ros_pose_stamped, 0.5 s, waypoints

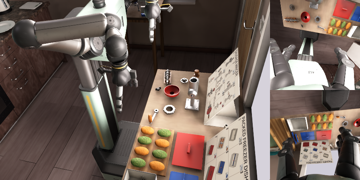R 310 -454 475, 0 0 -100, 0 100 0, 126, tips 0 -75 145, 23 74 147, 0 74 147, -23 74 147. L 331 -38 523, -2 -5 -100, 13 -99 5, 115, tips 0 68 145, 23 -103 129, 0 -65 147, -23 -103 129. Base. Camera 619 -1113 1154, -28 69 -67, 96 27 -11
right_pose: {position: {x: 0.3097, y: -0.4542, z: 0.4746}, orientation: {x: 0.001, y: -1.000, z: -0.002, w: 0.001}}
right_gripper: {position: 0.1261}
right_thumb: {thumb_x: 0.0000, thumb_y: -0.0753, thumb_z: 0.1451}
right_index: {index_x: 0.0230, index_y: 0.0736, index_z: 0.1467}
right_middle: {middle_x: 0.0000, middle_y: 0.0736, middle_z: 0.1467}
right_ring: {ring_x: -0.0230, ring_y: 0.0736, ring_z: 0.1467}
left_pose: {position: {x: 0.3309, y: -0.0380, z: 0.5231}, orientation: {x: 0.998, y: 0.063, z: -0.010, w: 0.026}}
left_gripper: {position: 0.1151}
left_thumb: {thumb_x: 0.0000, thumb_y: 0.0676, thumb_z: 0.1454}
left_index: {index_x: 0.0230, index_y: -0.1025, index_z: 0.1293}
left_middle: {middle_x: 0.0000, middle_y: -0.0652, middle_z: 0.1469}
left_ring: {ring_x: -0.0230, ring_y: -0.1025, ring_z: 0.1293}
base: {forward: 0.0000, left: 0.0000, turn_left: 0.000}

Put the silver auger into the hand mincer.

right_pose: {position: {x: 0.3100, y: -0.4537, z: 0.4745}, orientation: {x: 0.000, y: -1.000, z: 0.000, w: 0.000}}
left_pose: {position: {x: 0.3325, y: 0.0412, z: 0.4094}, orientation: {x: 0.968, y: 0.227, z: -0.041, w: 0.096}}
left_gripper: {position: 0.0822}
left_thumb: {thumb_x: 0.0000, thumb_y: 0.0537, thumb_z: 0.1452}
left_index: {index_x: 0.0230, index_y: -0.1029, index_z: 0.1291}
left_middle: {middle_x: 0.0000, middle_y: -0.0443, middle_z: 0.1469}
left_ring: {ring_x: -0.0230, ring_y: -0.1029, ring_z: 0.1291}
base: {forward: -0.0001, left: 0.0001, turn_left: 0.000}
